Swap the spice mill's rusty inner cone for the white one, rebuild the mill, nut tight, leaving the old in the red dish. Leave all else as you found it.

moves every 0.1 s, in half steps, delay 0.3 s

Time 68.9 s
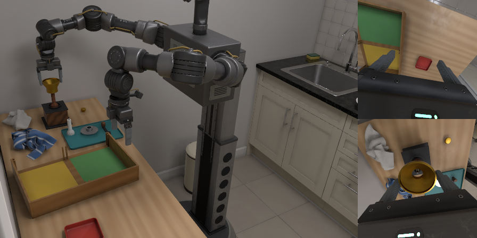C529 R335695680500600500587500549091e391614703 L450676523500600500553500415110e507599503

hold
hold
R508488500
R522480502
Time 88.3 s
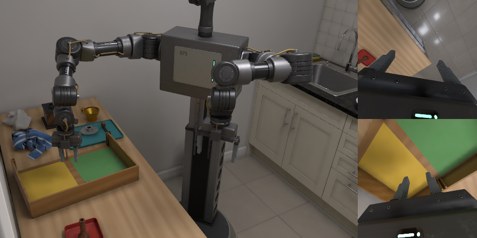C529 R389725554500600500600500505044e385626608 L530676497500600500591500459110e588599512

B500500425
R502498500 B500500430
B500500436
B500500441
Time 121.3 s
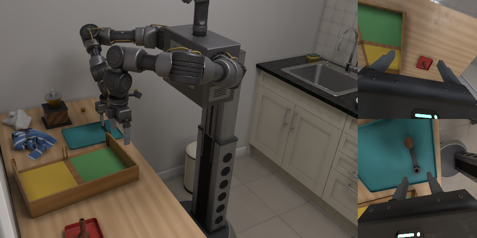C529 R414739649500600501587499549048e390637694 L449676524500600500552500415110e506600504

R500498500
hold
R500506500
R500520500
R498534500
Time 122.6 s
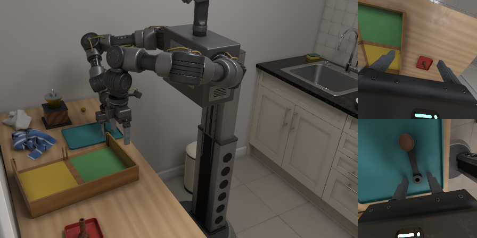C529 R413752649500600500587500549048e391647694 L449676524500600500552500415110e506600504

R500500500500500500460
R500500500500500500460
R500498500500500500467
hold
hold
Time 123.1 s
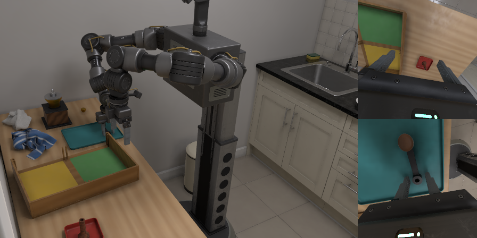C529 R413752649500600500587500549027e391647694 L449676524500600500552500415110e506600504

R500492500
R500478498
R500452498e496460498
R502420498e494438502
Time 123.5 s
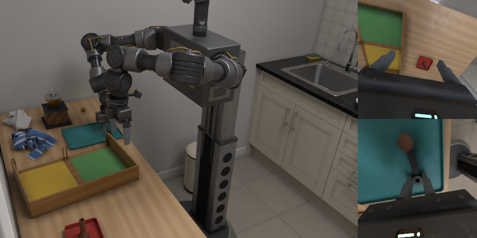C529 R413752649500600500587500549026e391647694 L449676524500600500552500415110e506600504

R500396498e494420508
R500386498e498416508
R496384500e502410514
R490382504
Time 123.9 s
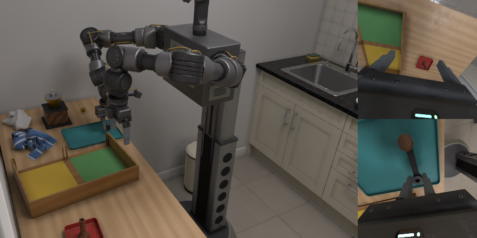C529 R413740648500600499587500549026e390640694 L449676524500600500552500415110e506599504

R480384510
R466390516
R448406525
R430420531502502500500
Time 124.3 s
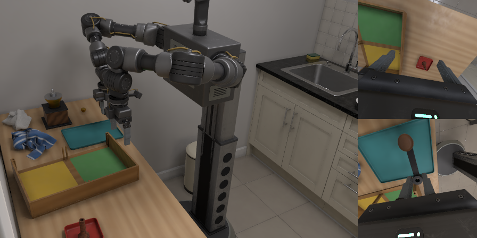C529 R412717649500600499587500549026e390623698 L449676524500600500552500415110e506599504

R414440537e523454554
R404458539e522456544
R398476541e516474534
R394486541
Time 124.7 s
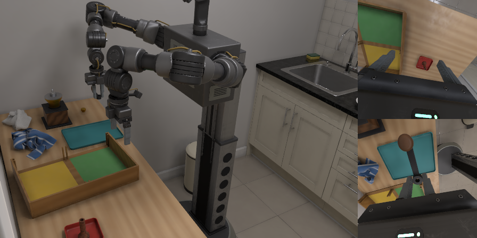C529 R401699654500600500587500549026e394610709 L449676524500600500552500415110e506599504

R392494543
R390498545
R390500547
R393500549
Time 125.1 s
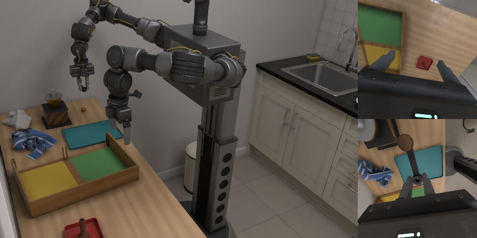C529 R380695662501600500587499549026e397605716 L449676524500600500552500415110e506599504

R393500549
R393502549
R398502545
R406502539
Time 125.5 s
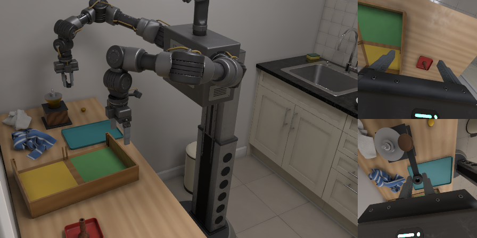C529 R356694672501600500587499549026e396607715 L449676524500600500552500415110e506599504

R428508529
R458520514
R482530504
R496530500
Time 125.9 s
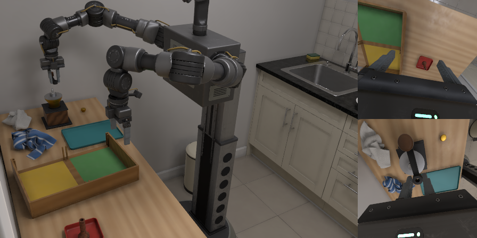C529 R339695679501600499587500549026e394610707 L449676524500600500552500415110e506599504

R500522500
hold
hold
hold
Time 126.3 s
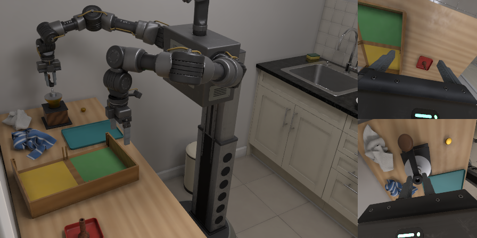C529 R335700681500600500587500549026e392614702 L449676524500600500552500415110e506599504

R502506496500502500500
R502512496500504500500
R500518496
R500518498
R500518498
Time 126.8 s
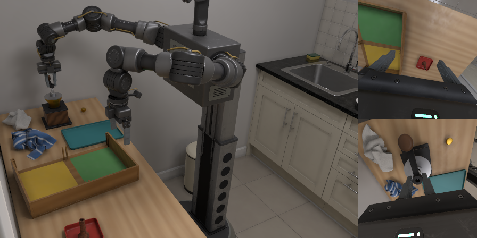C529 R335701680500600500588500548026e392615702 L449676524500600500552500415110e506599504

R500516500
R500512498
hold
hold
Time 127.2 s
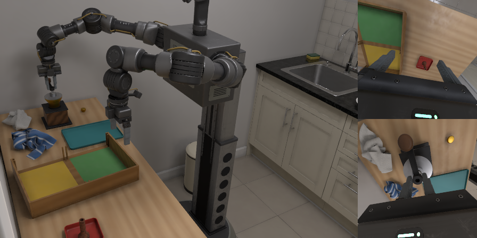C529 R335705680500600500588500547026e391617701 L449676524500600500552500415110e506599504

hold
R502502498
R500508498
R500512498
R500512496500500500516
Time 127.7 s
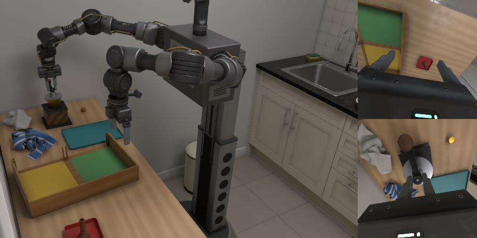C529 R335706680500600500588500547026e391619701 L449676524500600500552500415110e506599504

hold
hold
hold
R500502500
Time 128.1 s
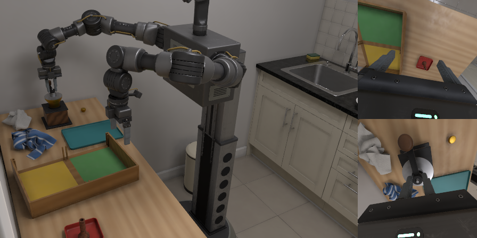C529 R335708680500600500588500547026e391620701 L449676524500600500552500415110e506599504

hold
R502498502
R502482502
R502464500
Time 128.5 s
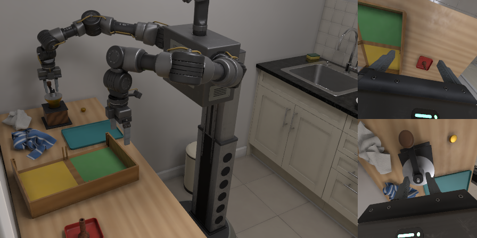C529 R335709679500600500588500547042e391620701 L449676524500600500552500415110e506599504

R502444502500498500500
R506434506500490500506
R518450522500462500500
R534476538500430500500
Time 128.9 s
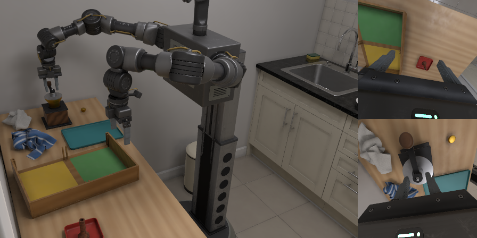C529 R335706680500600500588500547042e391618701 L449676524500600500552500415110e506599504

R545494552500408500500
R549498555500398500500e525488584
R551500553500394498500e527496582
R551502551500392498500
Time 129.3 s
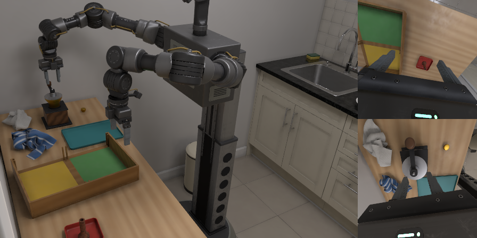C529 R339696683500600500574500567048e394611708 L449676524500600500552500415110e506599504

R549508547500392500500e529506574
R546514546500394500500e529512568
R546524546500394500500e527520562
R544532544500394498500e527526558
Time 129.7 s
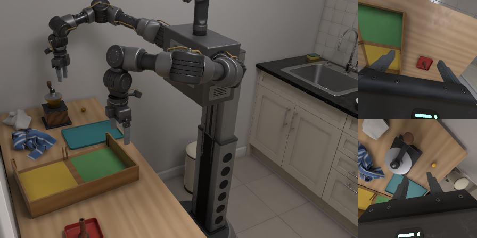C529 R348696694500600500511500599048e399609724 L449676524500600500552500415110e506599504

R542544542500394498500e525534554
R538554538500394500500e523540548
R534572534500394500500e516552538
R530590528500396500500e512556530
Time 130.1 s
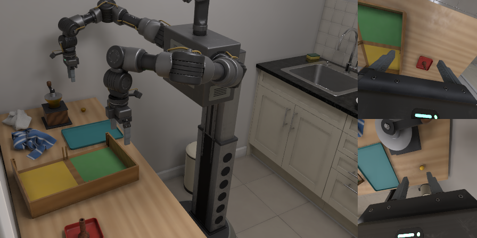C529 R357701703500600500442500582048e404612737 L449676524500600500552500415110e506599504

R520606520500404500500e502564514
R510612512500418500500e494562500
R502608506500432500500e490558488 Le500500500
R498596502500444500500e488550480
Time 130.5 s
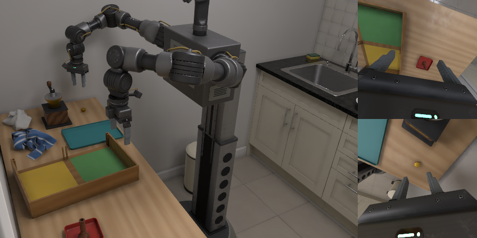C529 R364714710500600500403500523048e408622745 L449676524500600500552500415110e506599504

R500572500500464502500e486532482
R500546500498482502500e490520488
R500520500
R500506500
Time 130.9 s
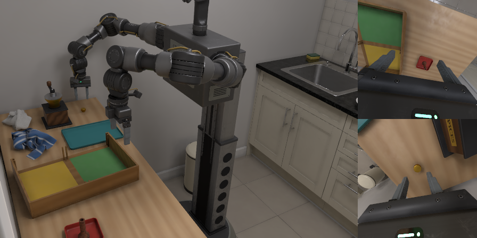C529 R365736712501600500404501473048e406633743 L449676524500600500552500415110e506599504

R500500498500500500500
R500500498
hold
R500508500
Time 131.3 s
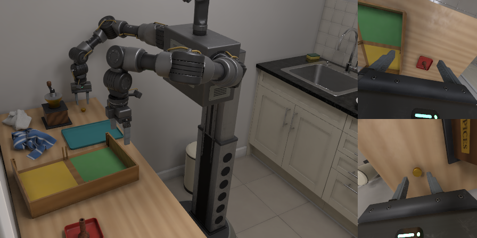C529 R365742712500600500406500466048e405636742 L449676524500600500552500415110e506599504

R502520500
R502532500
R500540500
R498540498
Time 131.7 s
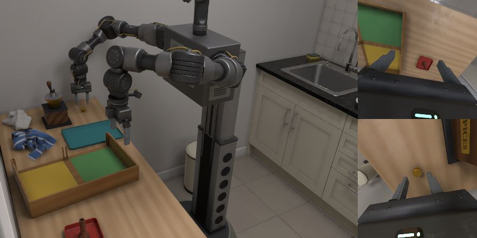C529 R365743712500600500406500466048e404637741 L449676524500600500552500415110e506599504

R500534498
R502520498
R502508500
hold
